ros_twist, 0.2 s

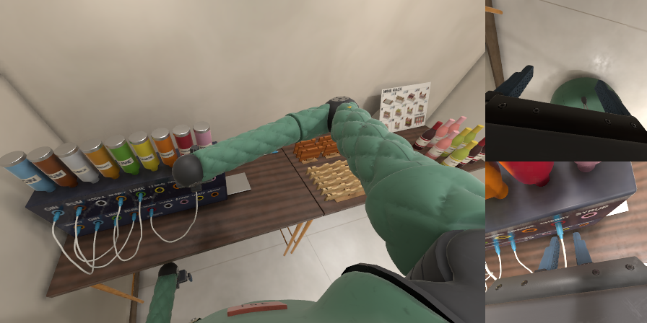R 594 23 1051, 50 -1 -87, -2 -100 0, 26. L 439 243 429, 0 0 -100, 0 -100 0, 110. Base. Camera 137 -21 1610, 66 -19 -72, -28 -96 0

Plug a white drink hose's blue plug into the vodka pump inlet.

right_twist: {linear: {x: -0.013, y: -0.185, z: 0.016}, angular: {x: 0.00, y: 0.01, z: -0.14}}
right_gripper: {position: 0.026}
left_twist: {linear: {x: 0.000, y: 0.000, z: 0.000}, angular: {x: 0.00, y: 0.00, z: 0.00}}
left_gripper: {position: 0.110}
cmd_vel: {linear: {x: 0.000, y: 0.000}, angular: {z: 0.00}}
